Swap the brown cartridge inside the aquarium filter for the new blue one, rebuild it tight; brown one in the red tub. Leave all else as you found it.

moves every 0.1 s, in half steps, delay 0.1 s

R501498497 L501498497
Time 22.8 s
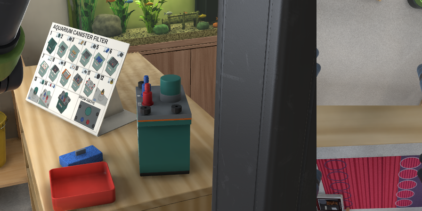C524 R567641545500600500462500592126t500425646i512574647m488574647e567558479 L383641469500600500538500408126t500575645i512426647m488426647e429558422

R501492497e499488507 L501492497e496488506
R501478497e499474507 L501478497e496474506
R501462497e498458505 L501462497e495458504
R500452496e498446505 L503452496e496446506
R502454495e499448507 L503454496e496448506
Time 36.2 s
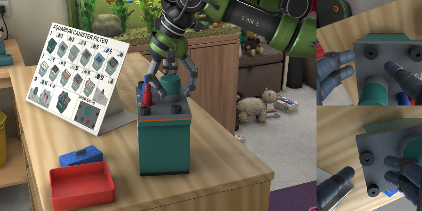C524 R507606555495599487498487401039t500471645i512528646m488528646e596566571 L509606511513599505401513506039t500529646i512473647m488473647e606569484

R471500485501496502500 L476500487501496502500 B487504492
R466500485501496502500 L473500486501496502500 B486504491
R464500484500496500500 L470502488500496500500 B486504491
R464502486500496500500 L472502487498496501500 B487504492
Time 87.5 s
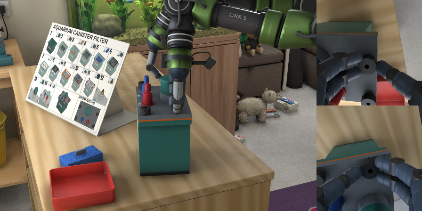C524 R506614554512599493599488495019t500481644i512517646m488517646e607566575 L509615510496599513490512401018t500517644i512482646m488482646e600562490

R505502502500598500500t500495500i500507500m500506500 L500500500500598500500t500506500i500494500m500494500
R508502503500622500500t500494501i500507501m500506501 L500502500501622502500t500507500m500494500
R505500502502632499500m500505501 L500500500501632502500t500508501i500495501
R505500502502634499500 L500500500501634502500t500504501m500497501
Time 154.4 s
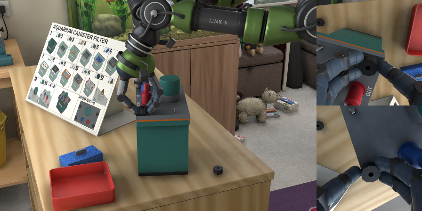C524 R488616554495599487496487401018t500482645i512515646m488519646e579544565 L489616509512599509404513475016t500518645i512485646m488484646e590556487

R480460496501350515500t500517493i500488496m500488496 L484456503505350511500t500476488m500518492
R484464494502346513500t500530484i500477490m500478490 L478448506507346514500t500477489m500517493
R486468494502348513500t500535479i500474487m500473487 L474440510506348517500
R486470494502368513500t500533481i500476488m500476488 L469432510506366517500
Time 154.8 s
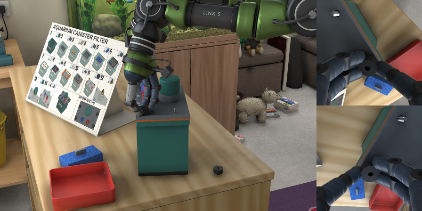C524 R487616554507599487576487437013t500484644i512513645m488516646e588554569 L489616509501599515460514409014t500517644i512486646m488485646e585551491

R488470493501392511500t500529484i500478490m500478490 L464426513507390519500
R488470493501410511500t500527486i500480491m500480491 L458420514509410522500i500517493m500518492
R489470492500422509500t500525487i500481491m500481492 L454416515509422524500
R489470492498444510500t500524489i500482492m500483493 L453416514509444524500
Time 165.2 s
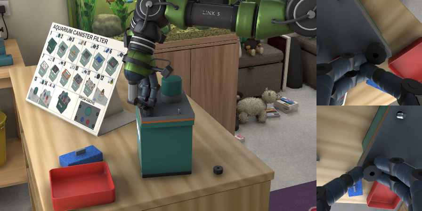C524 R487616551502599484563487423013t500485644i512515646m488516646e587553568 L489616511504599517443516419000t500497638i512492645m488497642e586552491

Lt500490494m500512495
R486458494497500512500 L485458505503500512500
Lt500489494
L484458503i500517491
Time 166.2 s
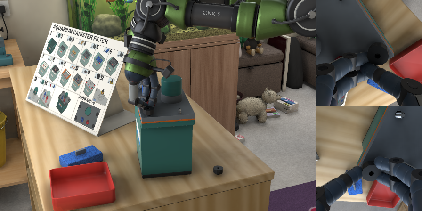C524 R486615551501599484563487423017t500482644i512516646m488517647e587553568 L489616512504598518444517419000t500500640i512491645m488495644e586552491

Rt500498500i500504500m500504500 Lt500527504i500481501m500472502
Rt500490500i500512500m500512500 Lt500517501i500492500m500473502
Rt500488501m500510500 Lt500505500i500498500m500474501
Rt500487500 Lt500499500m500474502
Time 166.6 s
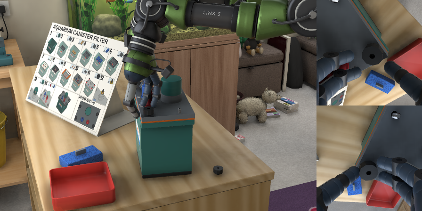C524 R487615551502599485563487423030t500476645i512523646m488524647e587553568 L488616510503598517444516419040t500533645i512471646m488480644e586552490

Rt500496501i500504501m500504500 Lm500475501
Rm500504500 Lm500475501
Rt500503500m500505500 Lm500474501
Lm500474502
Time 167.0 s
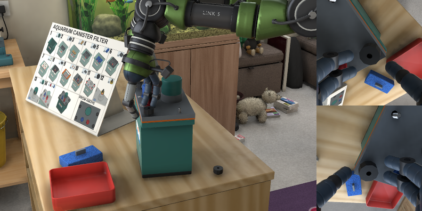C524 R487615551502599484563486423042t500469646i512529647m488526646e587553568 L488616510503598517444516419040t500530645i512471646m488476645e586552490

R481458502499504512500m500505501 L484458512500506513500m500474502
R481454507500506509500m500506501 L480454505496510515500m500474501
R483452506500508509500 L480452505m500475501
R481448502 L484452508
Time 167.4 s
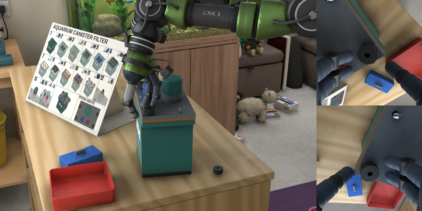C524 R487615552503599485561486422042t500470645i512529647m488530647e587552568 L488615509503599516442515420043t500530645i512471646m488468647e586552490

Rm500499500 L489456510501504511500m500482500
Lm500488499
Rm500497500 L486460511m500490499
Lm500493500
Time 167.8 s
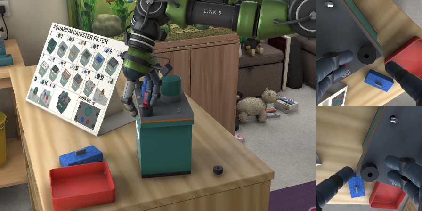C524 R487614552503599485559486421043t500470645i512529647m488531647e586552568 L488614508503599515440514421047t500530645i512471646m488461647e587552490

Lm500495500
R483460497 Lm500497500
R483460497497504512500i500499499m500499499 L489466510501508511500t500496500i500504500m500504500
R478458495500510513500t500509498i500492498m500492498 L500472504498520510500m500511499
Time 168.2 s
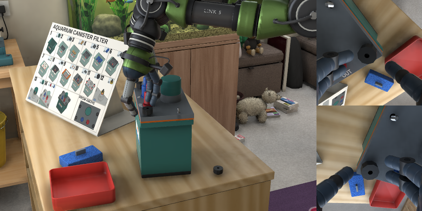C524 R487614552503599485559487421042t500470645i512529647m488529647e586552568 L488614509503599515440514421046t500530645i512471646m488462647e587552490

R472458493500520513500t500502500i500497500m500497500 L506478499497540508500m500512499
R472456492500530513500t500508498i500493499m500493499 L510482497497558508500t500491498i500507499m500507499
R473456491498538514500t500520493i500484496m500484496 L505484496497574508500t500477492i500517495m500515496
R473452491497540517500t500504499i500497499m500497499 L502488499499582507500t500501500i500499500m500502500
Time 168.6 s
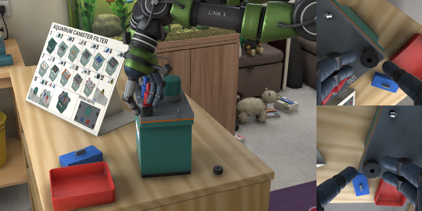C524 R486614552501599487550488414030t500476644i512523646m488523646e584550566 L490614508506599512424512436031t500523645i512477646m488472646e591556488

R472448492495540518500t500494502i500505501m500504501 L496490502499584507500i500495501m500501501
R470444492495538518500t500488504i500510502m500508502 L497492504498580505500t500512504i500491503
R465442492493534519500i500507502 L494490505498572505500t500507502i500496501
R465440492495530518500t500497501i500503501m500502501 L494488505500562504500t500502500
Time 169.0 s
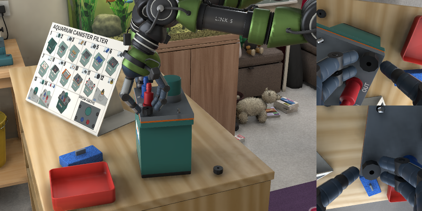C524 R486615552498599487531488405032t500475645i512524646m488524646e582548565 L491615508509599507404511475034t500526646i512475647m488475647e593558486

R465438492493524519500i500500501 L495488504500550504500
R466436490494520520500t500501500i500499500 L496488502503540505500t500499500
R466434490494514520500 L496486502503528505500
R463432489
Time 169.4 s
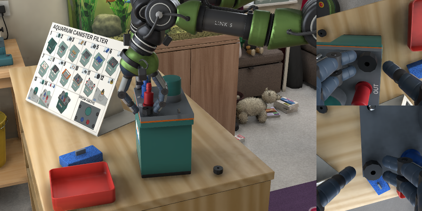C524 R486616552497599488517488402035t500473645i512525647m488525647e581546565 L491615508511599504401511503035t500527645i512475646m488475647e593558485

hold
L495482503501502506500
hold
hold
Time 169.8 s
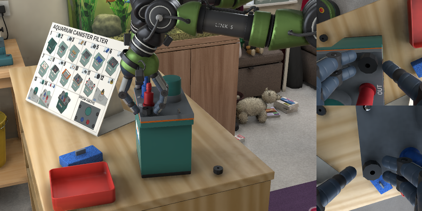C524 R486615552497599488515489402034t500474645i512525647m488525647e580546564 L491615508511599504401511507034t500526646i512475646m488475647e593558485

hold
hold
R466436490 L495484503
L496486502
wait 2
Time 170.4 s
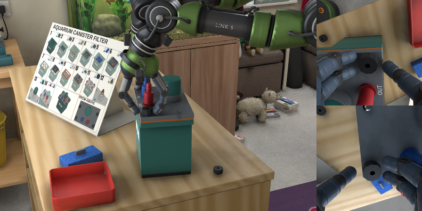C524 R486616552497599488515489402034t500474645i512525647m488525647e580546564 L491616508511599504401511507034t500526646i512475646m488475647e593558485

L495482503
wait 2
R466434490t500507500i500495500m500494500 L494482501t500494500i500507500m500505500
R468434489494498520500t500510500 L495482498500498504500i500510500
R468436489496494520500t500505500i500495500m500494500 L495480498500494504500t500494500i500505500m500505500
R468438489496488520500t500505500i500495500m500494500 L494480501502488504500t500494500i500505500m500505500
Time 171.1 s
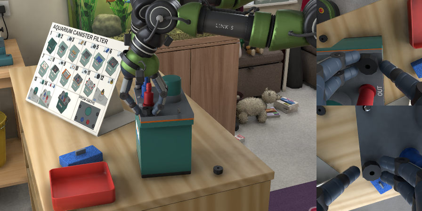C524 R487615552496599488516488402022t500481645i512521647m488520647e581546564 L491616508511599504401511506023t500521646i512482647m488479647e593558485

R470442492497476517500i500495500m500495500 L494480501503476505500t500495500i500503500m500505500
R471446494497460517500t500501500i500499500m500498500 L496482502503460505500t500493497i500505498m500505498
R475452494498436514500t500514494i500491496m500489495 L498482501503430505500t500480490i500516494m500515494
R477456493498414514500t500525487i500482492m500480491 L496480500503402505500t500473485i500521491m500520491
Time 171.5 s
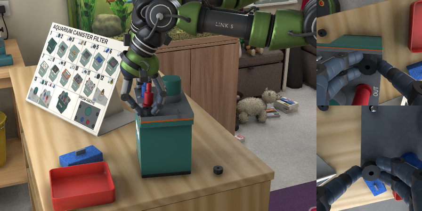C524 R487616552499599487534488407018t500483645i512517646m488518647e583548565 L491616508511599507401511487016t500518645i512485646m488484646e593558485

R480460494500398513500t500526486i500481492m500479490 L496478500503382505500t500475487i500518492m500517493
R481460493500392513500t500522489i500485494m500481492 L494472501503372507500t500475487i500519492m500517493
R483462493501390511500t500524488i500484493m500479491 L492468502504368509500i500519491
R485464492501390511500t500526487i500482493m500477490 L490462503505366511500
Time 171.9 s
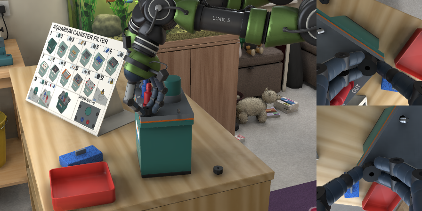C524 R486616552507599489579488440015t500484644i512515645m488517646e587553568 L491616507505599513430513429013t500516644i512485645m488485645e591556488

R485464492501390511500t500526486i500482492 L485456505506366513500
R487464491501394511500 L481450507507374514500
R488464493499422512500t500526487i500483493 L479448508505408515500t500475486i500520491m500518492
hold
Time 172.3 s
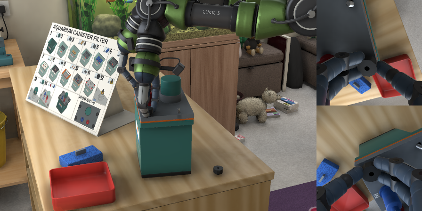C524 R485616552511599495599488492014t500485644i512514645m488517646e588554571 L491616507496599513490512401013t500515644i512485645m488485645e585551491

L478448509503478516500t500474486i500521490m500519491
R488464494t500525487i500484493m500478490 Lt500473486i500523490m500521491
Lt500472485i500524489m500522490
Rt500524488
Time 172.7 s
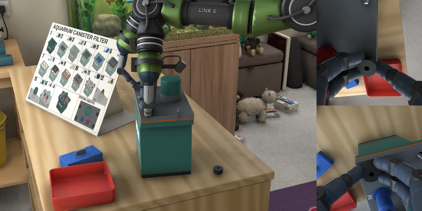C524 R485616552511599495599489500014t500484644i512514645m488517646e589555571 L492616507494599511500511401013t500515643i512485645m488485645e584550492

hold
L479452508
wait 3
R488464494498502510500t500515494i500490497m500486495 L478450509504502513500t500483492i500515494m500513495
R488464494498506510500t500503499i500498499m500497499 L478450509504508513500t500497499i500503499m500502499
R489464496497518508500t500499500i500501500m500501500 L478452509502520514500t500501500i500499500m500499500
R489464496497536508500t500498500i500503500m500503500 L479456508502536514500t500502500i500498500m500498500
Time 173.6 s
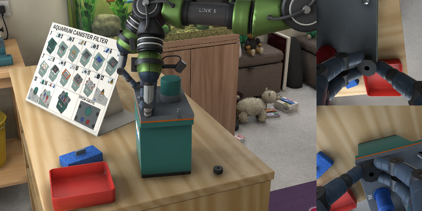C524 R486616552511599495599489499015t500484644i512515646m488517646e589554571 L492616507494599512499512401014t500516644i512485646m488484645e584550492

R488464497495570509500t500498500i500504500m500504500 L482464509501568511500t500503500i500497500m500497500
R486462498494600512500t500495500i500507500m500506500 L484470508500600509500t500505500i500494500m500494500
R483458497495622513500t500494500i500507501 L487474506499622507500t500507500i500493500m500493500
R479452499494632514500t500493500i500506501 L487478504499632507500t500507501i500494501m500494501
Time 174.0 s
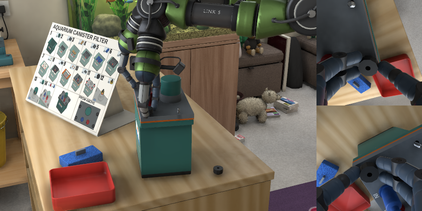C524 R487616551510599490591487462025t500478645i512520645m488522647e588554569 L491616507500599513462512408024t500522644i512480646m488480646e588554490

R474446497494636516500t500493501 L490482503499634507500t500504501
R466438494493636517500t500496501m500501500 L492488502498636505500
R461430492492636520500t500500501 L495490503498636505500
R457422490491630522500i500501500 L496490502496628506500
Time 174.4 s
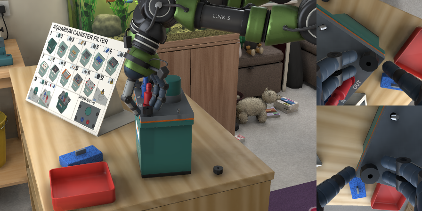C524 R487616552501599486542487410035t500472645i512524646m488525647e583548565 L491615508508599510410512458034t500527645i512475647m488475646e592557487

R457418490492594524500t500502500 L496488500499594507500
R455414489494554525500 L496486502499554507500
hold
R450414489
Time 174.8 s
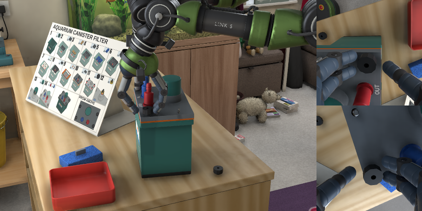C524 R488617552495599489494489401034t500474646i512525646m488525647e578543564 L490615508511599504401511506034t500527645i512475647m488475647e593558485

L495484503
hold
hold
hold
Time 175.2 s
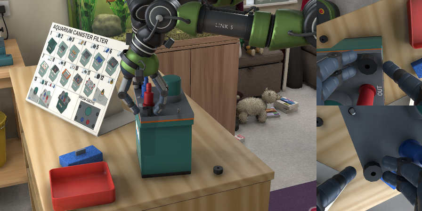C524 R487616552494599489492489401034t500474646i512525646m488525647e578543564 L491616508511599504401511508034t500527645i512475647m488475647e593558485

hold
Rt500504500i500496500m500496500 L496480502t500496500i500504500m500504500
R456422488493498523500t500510500i500490500m500495500 L496480502503498505500t500490500i500505500m500510500
R456424488493494523500t500505500i500494500m500495500 L496480502503494505500t500490500i500505500m500505500
R458426487493486523500t500505500i500495500m500495500 L495482503503486505500t500496500i500505500m500505500
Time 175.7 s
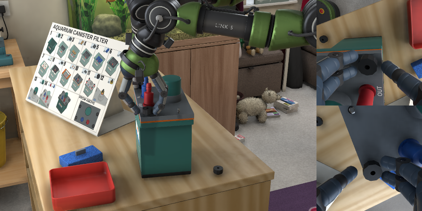C524 R487616552494599489493489401024t500479646i512520647m488522647e578543564 L491616508511599504401511507024t500521645i512479647m488480647e593558485

R461430488495474522500t500504500i500499500m500495500 L494482501501476506500i500505500m500504500
R464434491497460521500t500501500m500499500 L496484502500460504500t500494498i500504499m500505499
R470440492498430519500t500509496i500492497m500493497 L496482502502430504500t500481492i500513495m500514495
R472448493499402516500t500520490i500483494m500484494 L496480502503402505500t500471485i500521490m500522490
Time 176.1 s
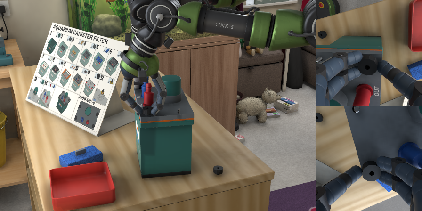C524 R487616552496599488508489401020t500482646i512518647m488519647e580546564 L491616508511599506401511492017t500518645i512483646m488484647e593558485

R475454494501382515500t500527485i500478491m500478491 L496478500503382507500t500472485
R479458493500372513500t500527485 L495472503504372509500t500474487i500519492
R480460492500370513500m500478490 L493468503504368509500i500518493m500519492
R482462491501368511500t500526486 L489462505505366511500t500475488
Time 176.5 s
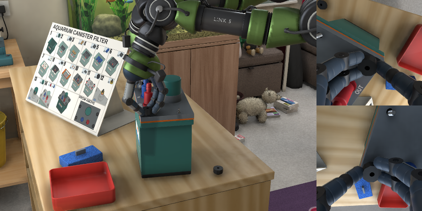C524 R486616552504599488564488425014t500484644i512513645m488517646e586552567 L491616507506599512424512436013t500516644i512485645m488486646e591556488

R485464492501368511500t500526487 L486456509506368513500i500517493m500518492
R487464491501374511500t500525487i500484493m500478491 L480450510507374514500
R487464491499408512500 L478448510506408517500
L478448510505446515500
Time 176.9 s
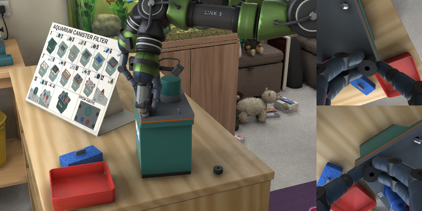C524 R485615552511599494598488485013t500484644i512513645m488517646e588554571 L492616507497599512484512402013t500516644i512485645m488486646e585551491

Rt500524488i500485493m500479491
Rt500521490i500487495m500481492
Rt500522490m500480492 L476450509
Rt500523489i500486494m500480491
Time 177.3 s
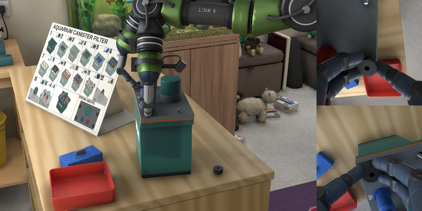C524 R485616552512599495599488499014t500484644i512513645m488518646e588554571 L492616507495599511500511401013t500515644i512485645m488485646e584550492

hold
hold
R487462495498500510500 L477450507
hold
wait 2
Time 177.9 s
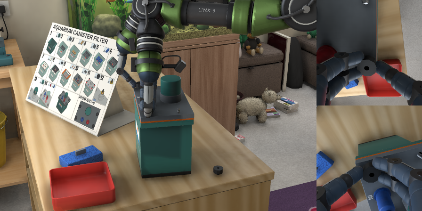C524 R485616552512599496599488500014t500484644i512513645m488517646e588554571 L492616507495599511500511401013t500515644i512484646m488485646e584550492

R488462494496502511500t500514494i500492496m500488495 L478450509503502516500t500486494i500511496m500512495
R490462494496506511500t500502499i500498499m500498499 L477452511503506516500t500498499i500502499m500502499
R490462494496518511500t500499500i500501500m500501500 L477454511503520516500t500501500i500499500m500499500
R490464494497536508500t500498500i500502500m500502500 L478456510504536513500t500502500i500498500m500498500
R488464494495568509500t500498500i500504500m500504500 L479462508503570512500t500503500i500497500m500496500
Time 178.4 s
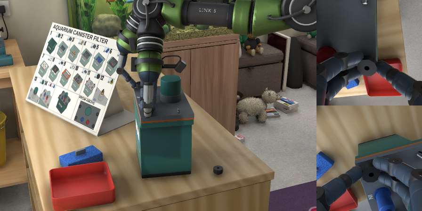C524 R486615552511599494599489495017t500482645i512514645m488519646e589554571 L492616507495599511495511401017t500517644i512483646m488484646e585551492

R487462495495600509500t500495500i500509500m500506500 L483466506500600509500t500506500i500494500m500493500
R485460496494622512500t500494500i500510501 L485472505500622509500t500507500i500494500m500492500
R479454497494632514500t500493500 L488476503499632507500t500507501i500495501
R474446497494636516500t500494501i500504501 L492484502498634505500t500504501i500497501m500497501
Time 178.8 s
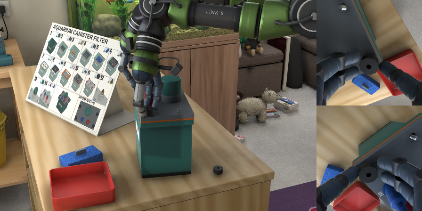C524 R487616551508599489583487446030t500476645i512522646m488524646e587553568 L491615508502599513446512417030t500524644i512478646m488477646e590555489

R469438495493634519500t500497501 L494488501496634506500t500501501
R463430493492624520500t500500501 L494490501496624506500i500499500
R457424490491612522500t500502500 L496490500498612505500
R452418488492594524500 L496488502498594505500
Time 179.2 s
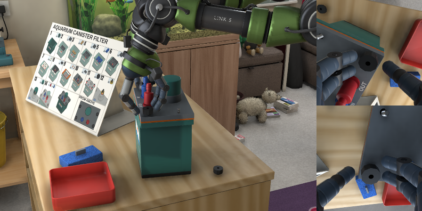C524 R487616552498599487527488405035t500472646i512525646m488525646e581547565 L490615508510599508404511473034t500526646i512476647m488475647e592558486

R452416488492564524500 L496486502501562506500
hold
hold
hold
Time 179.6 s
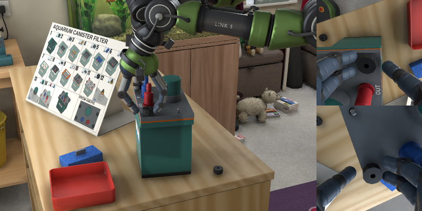C524 R487616552494599489493489401034t500474645i512525647m488525646e578543564 L490615507511599504401511507034t500526646i512475646m488475647e593558485

hold
R454418487494500525500
R454420487
R454420487t500506500i500495500m500495500 Lt500495500i500505500m500506500
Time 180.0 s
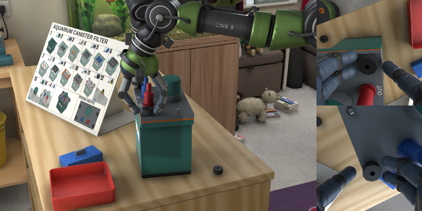C524 R487615552494599489492488401034t500474645i512525647m488525646e577542563 L491615507511599504401511507034t500526646i512475646m488475647e593558485

R450420484494498525500t500510500m500490500 L495484503i500510500
R450418484492496526500t500505500i500495500m500494500 L495484503500498504500t500495500i500505500m500506500
R450418484492492526500t500505500i500495500m500496500 L495484504500494504500t500495500i500505500m500506500
R454420487494486525500t500501500i500495500m500497500 L495482504501486506500t500495500i500503500m500505500
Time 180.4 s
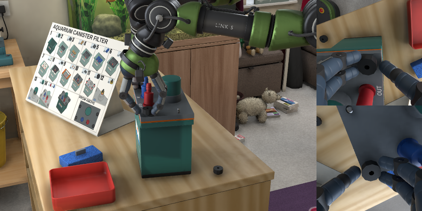C524 R486616551494599489493489401022t500480646i512520647m488518646e577542563 L491616507512599504401511506023t500521646i512482647m488480647e593558485

R457424490496474524500t500503499i500499500m500498500 L495482503503474505500t500494498i500505499m500505498
R462430490498454523500t500516493i500489496m500488496 L496482500503454505500t500485493i500513495m500512495
R467438491499424521500t500527486i500481491m500481491 L496482500503424505500i500512495m500511495
R472446493499396516500t500525488m500482492 L496480500503396505500t500486495i500512496
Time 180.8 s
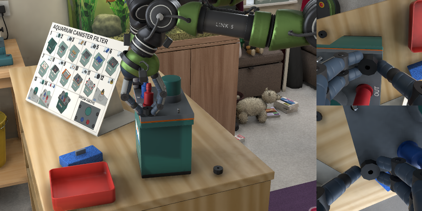C524 R486616551496599488510489401016t500483645i512517646m488515646e580545564 L491616507511599506401512490015t500517644i512484646m488485646e593558485

R475452494500378513500t500523489i500481492m500484493 L496476500503378507500t500485494i500514495m500512496
R480456494500372513500t500520492i500483494m500486495 L494472501504372509500t500481491i500517493m500515494
R482460495502370513500i500483493 L492468502505370511500t500477489i500519492m500517493
R485462496502370513500t500520491i500482492m500485494 L488462503505368511500t500475487i500520491m500518492
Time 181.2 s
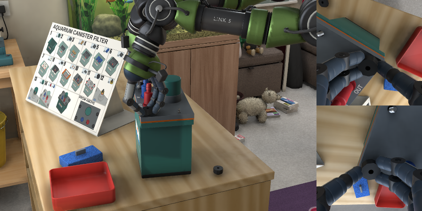C524 R485616551505599487567488427015t500484644i512517646m488514646e586551567 L491616507505599512427512433014t500517644i512485646m488486646e591556488

R485464496503368512500t500518492i500483493m500487494 L485456505506368513500i500520492
R485464496502380513500 L481452507506380513500t500476488
R486464498501416511500t500519492i500482493m500486494 L478450506504416513500m500519492
Rt500520491i500481492m500484493 L478450506502454514500
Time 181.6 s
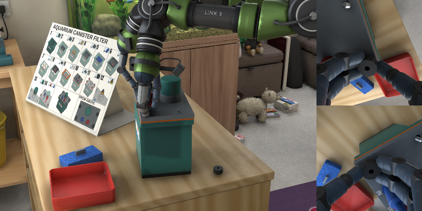C524 R485615550511599494598488487015t500484644i512518646m488515646e588554570 L492616507496599513486512402013t500516644i512485646m488486646e585551491

Ri500480492 L477450507
R485462501i500481492
Rt500519491m500484493
R485462496499500512500 Lt500478489i500520491m500518492
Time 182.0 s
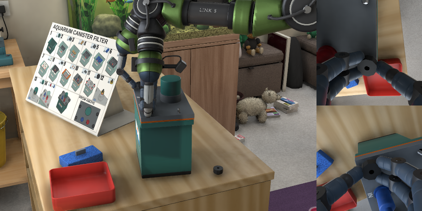C524 R485616550512599495599488500014t500485644i512518646m488515646e588554571 L492616507494599511500511401013t500516644i512485646m488485646e584550492

hold
hold
hold
hold
